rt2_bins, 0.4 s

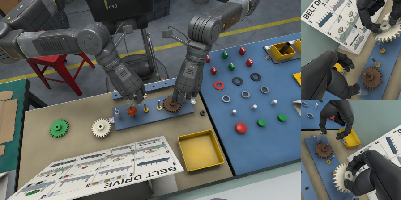R 529 -32 138, 1 0 -100, 84 55 1, 17, tips 15 31 124, 24 64 125, 5 61 124, -10 41 57, -21 41 52. L 560 124 121, 0 0 -100, -82 57 0, 40, tips 15 -20 124, 24 -74 125, 6 -74 125, -10 -40 66, -22 -40 59. Base. Camera 838 -23 673, -45 6 -89, 23 97 -5

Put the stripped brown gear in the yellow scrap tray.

0 109 63 121 128 128 123 249 128 128 128 128 128 128 128 128 128 128 129 127 128 129 127 121 115 82 128 128 126 149 128 128 128 128 128 128 128 128 128 128 128 128 128 129 129 128 128 128
